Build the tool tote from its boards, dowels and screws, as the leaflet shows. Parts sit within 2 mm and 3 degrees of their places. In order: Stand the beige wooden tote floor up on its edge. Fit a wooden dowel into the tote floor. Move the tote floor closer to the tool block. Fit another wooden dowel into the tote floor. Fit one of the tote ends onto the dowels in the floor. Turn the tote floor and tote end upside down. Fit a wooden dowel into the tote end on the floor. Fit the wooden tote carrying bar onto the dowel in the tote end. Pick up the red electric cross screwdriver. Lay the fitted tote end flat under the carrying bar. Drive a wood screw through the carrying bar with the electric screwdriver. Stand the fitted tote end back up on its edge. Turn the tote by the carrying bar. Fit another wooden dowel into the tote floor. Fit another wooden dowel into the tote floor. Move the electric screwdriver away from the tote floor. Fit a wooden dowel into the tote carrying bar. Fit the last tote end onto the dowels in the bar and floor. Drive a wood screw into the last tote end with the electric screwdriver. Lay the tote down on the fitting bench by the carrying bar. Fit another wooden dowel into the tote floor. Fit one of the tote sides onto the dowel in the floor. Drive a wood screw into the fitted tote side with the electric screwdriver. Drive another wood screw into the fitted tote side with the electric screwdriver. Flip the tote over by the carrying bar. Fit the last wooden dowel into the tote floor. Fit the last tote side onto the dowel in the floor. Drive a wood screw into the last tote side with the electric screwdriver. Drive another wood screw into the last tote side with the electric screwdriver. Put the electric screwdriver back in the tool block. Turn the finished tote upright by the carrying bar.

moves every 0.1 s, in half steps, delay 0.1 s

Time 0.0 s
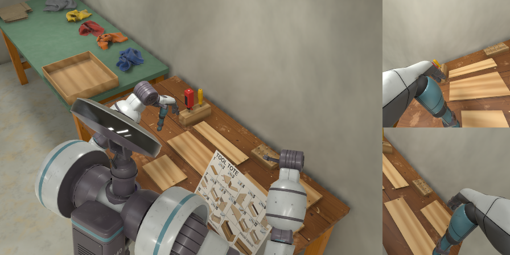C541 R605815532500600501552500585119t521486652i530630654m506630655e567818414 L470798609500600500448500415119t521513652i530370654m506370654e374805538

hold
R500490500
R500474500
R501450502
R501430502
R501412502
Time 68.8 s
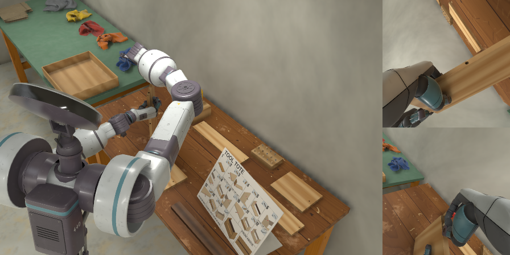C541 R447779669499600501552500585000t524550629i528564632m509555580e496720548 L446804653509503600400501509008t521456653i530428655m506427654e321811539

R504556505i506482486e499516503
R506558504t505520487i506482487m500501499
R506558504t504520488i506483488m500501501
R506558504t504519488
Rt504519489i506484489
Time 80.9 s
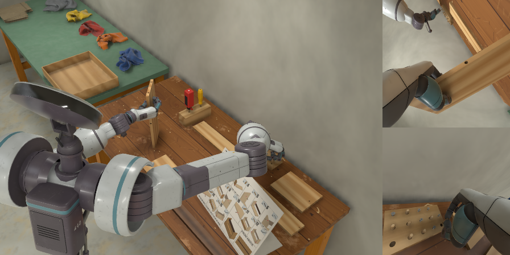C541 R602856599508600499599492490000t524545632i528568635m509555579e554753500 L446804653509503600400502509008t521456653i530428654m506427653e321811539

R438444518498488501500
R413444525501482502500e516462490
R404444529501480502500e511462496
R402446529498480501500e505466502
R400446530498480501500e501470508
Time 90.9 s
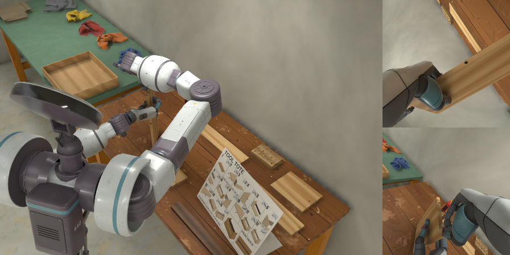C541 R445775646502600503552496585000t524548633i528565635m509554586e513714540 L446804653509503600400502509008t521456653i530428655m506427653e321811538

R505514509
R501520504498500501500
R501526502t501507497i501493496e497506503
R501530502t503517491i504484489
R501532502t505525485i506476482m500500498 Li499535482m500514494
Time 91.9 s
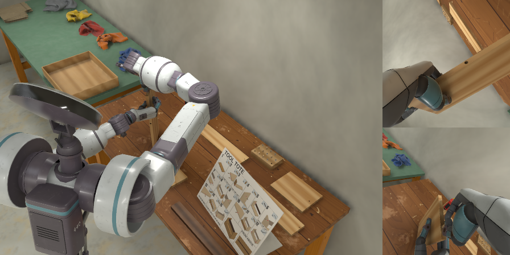C541 R446779647500600500552500585000t523551630i528564633m509555581e512717541 L446804653509502600400502509008t521456653i530428655m505427654e321811538

R501554502t505521486i506481485
R503558501t505520486
R503562501i506482487m500500499
R503560501t505519487i506482487
Ri506483488
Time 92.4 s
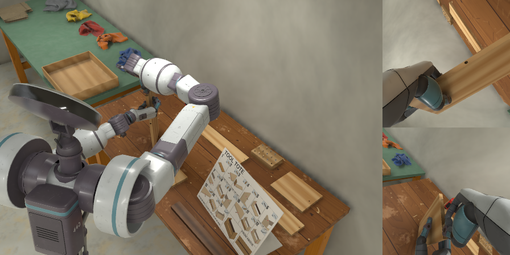C541 R446782647499600500552501585000t523550627i529564631m509556579e512719541 L445804653509502600400502509008t521456653i530428655m505427654e321811538

Rt504518489i506483489
Ri506484490
Rt504516491
R501534502t503514493i505488493m500500502e498502501
R501504502t501501500i502501501m500499507e498486501
R501472504t500487505i500516506m499501509e499474498
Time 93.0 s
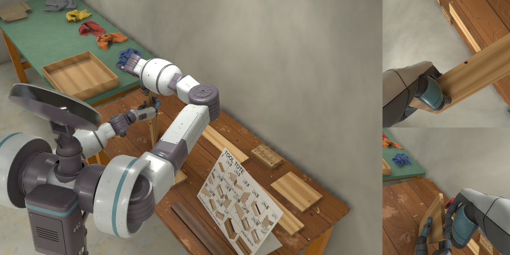C541 R446782647499600499552501585000t524549626i529564629m509555579e512719541 L446804653509502600400502509008t521456653i530428655m505428654e321811539

R501440502t499482506i499520507m499499511e499464496
R500434500t499485506i498516506m500500509e498462494 Lm502515493
R499468498t499495503i498505502
Rt501501501i499499500m500500502
Rt501503500i500497499
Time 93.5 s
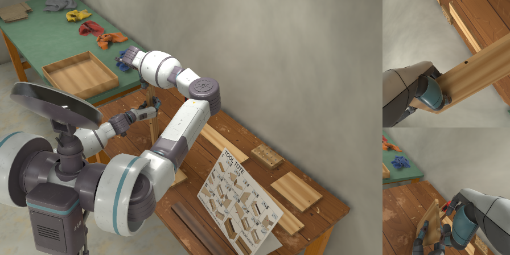C541 R446771647500600500552500585014t523534633i527583636m509555593e513712540 L446804653509502600400502509008t522456653i530428655m507427654e321811539

R501506502i500497499
Rt500502501
R499506498t500502500i499498500
R499510498t500502500
R499512498
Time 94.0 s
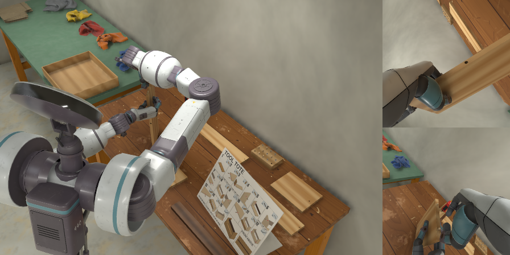C541 R446772647501600500552500585009t524537633i527579635m508554593e512712540 L446803653509502600400502509008t522456653i530428655m507427654e321811539

Rt500501500i500499500
hold
hold
Rt500501500
Rt500498504i499506503m500501503
Rt500478515i498529508m499507517
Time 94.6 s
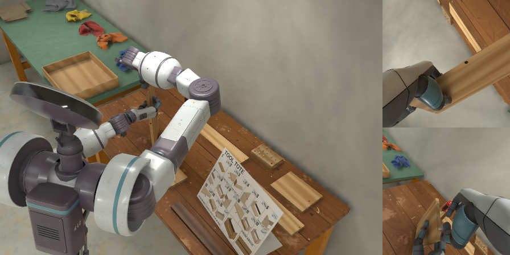C541 R446772647501600500552500585007t524539633i526578635m508554593e513713540 L446803653509502600400502509008t522456653i530428655m507427654e321811539

Rt499447516i499554506m497541543
Rt497427498i504571493m497584541
Rt495439485i505549490m499592522
Rt495465480i505530487
Rt500488489m501529493
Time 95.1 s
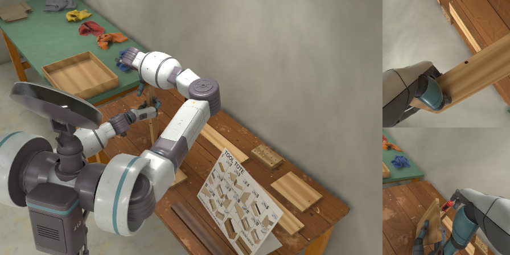C541 R446773647501600500552500586119t520463638i529652635m505640640e512713540 L446804653509502600400502509008t522456653i530428655m507427654e321811539

Rt502496495m500513494
Ri500502499m500507496
Rt501500499i500500501m500501500
R513508500499502496500t500504503i500496504m500495505
R526516497497504491500t500505504i500495505m500495505
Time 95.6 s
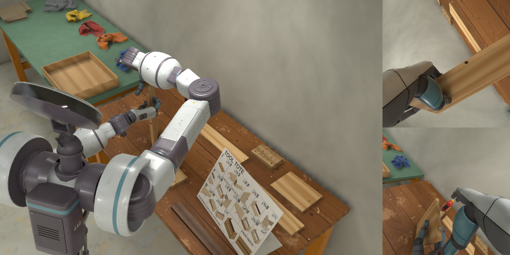C541 R446773647501600500552500585119t521456630i530659631m506659633e512713540 L446804653509502600400502509008t522456653i530428655m507427654e321811538

R550530492494504483500t500505504i500495505m500496504
R572538487490506478500t500504502i500498501m500498500e511500494
R590544478491508480500t500500499m500499500e530500483
R597540467495508487500t500501500i500499500m500499500e553504470
R599540457498506494500t500508506i500493505m500496502e570510459
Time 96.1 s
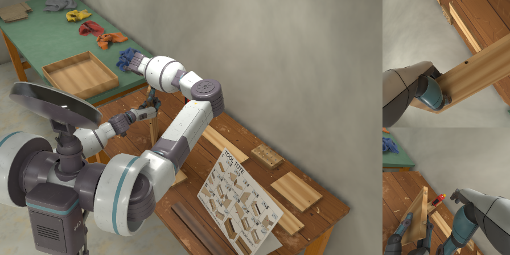C541 R463781643515599494556497583119t521461634i530654635m506654637e515713539 L446804653509502600400502509008t522456653i530428655m507427654e321811538

R602536452499506498500t500518511i499486507m500492503e578512450
R599534451499506498500t501524513i499482508m500490504e576512447
R597536452499506498500t500494497i500506498m500504499e572512446
R597538452497506499500i501512495e569514445
R598536454498506501500e566514442
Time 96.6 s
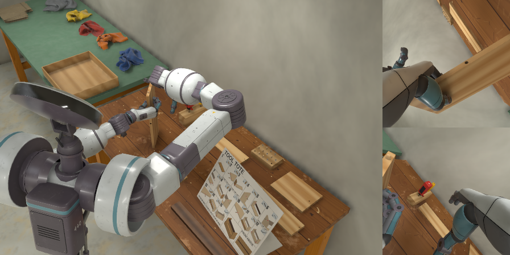C541 R491791630517598493561495579119t521469640i529649639m506651639e538717524 L446804653509502600400502509008t522456653i530428655m507427654e321811539

R600536453500506500500e563514439
R600536453499506498500e560512438
R599538451499506498500e557514439
R597538452499506498500e553514436
R600534453500506500500e551512435
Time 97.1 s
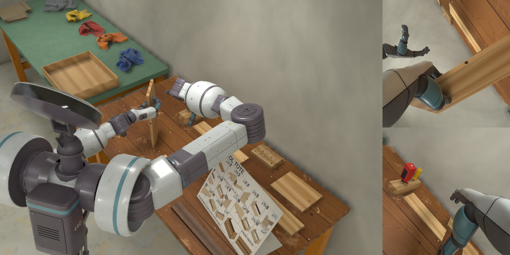C541 R517800617518598492565494576119t521463636i530653637m506654638e553720508 L446804653509502600400502509008t522456653i530428655m507427654e321811539

R600534453500506500500e546512434
R599538451497506499500e544516435
R597536452499506498500e540514434
R597538452500506500500e538514435
R599534451500506500500e535512434
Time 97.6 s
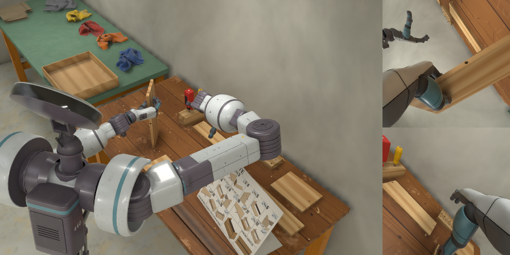C541 R540808606518598491568494573119t521463636i530653637m506654638e562723494 L446804653509502600400502509008t522456653i530428655m507427654e321811539

R599534451500506500500e533512433
R599534451501506502500e530512431
R599534449501506504500e528510430
R598534447501506504500e526512431
R598532447503506503500e524510432
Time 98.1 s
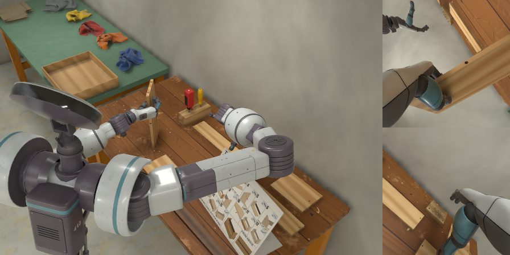C541 R565817593516598491572495570119t521462636i530653637m506654638e570726477 L446804653509502600400502509008t522456653i530428655m507427654e321811539

R598532447501504504500e520510433
R600530447502504506500e517508436
R600530447504506505500e515508437
R597536444502506506500e513510442
R597534444502506506500e511510447
